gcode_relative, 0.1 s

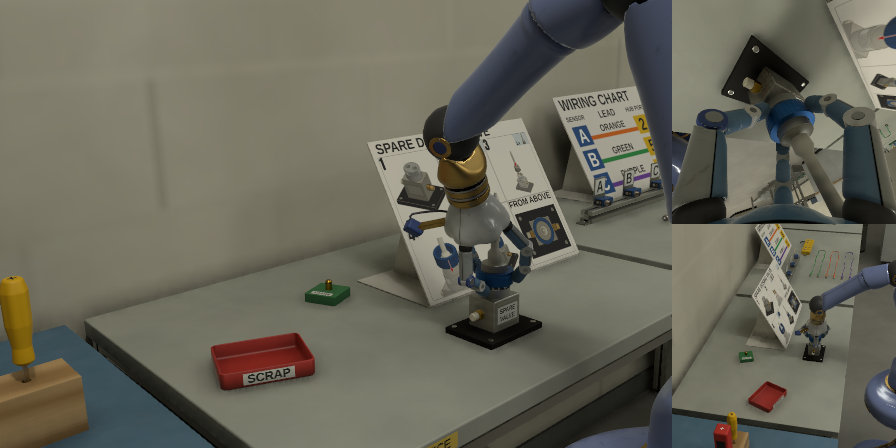R 383 -249 88, -9 -41 -91, -18 -89 42, 49, tips 0 -26 144, 32 16 146, -31 16 146. Camera 57 733 443, 50 -83 -25, -86 -51 -4

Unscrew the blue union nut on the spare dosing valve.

G91 G1 X-2.8 Y-0.7 Z-0.1 A0.5 B0.1 C11.9 S33.8
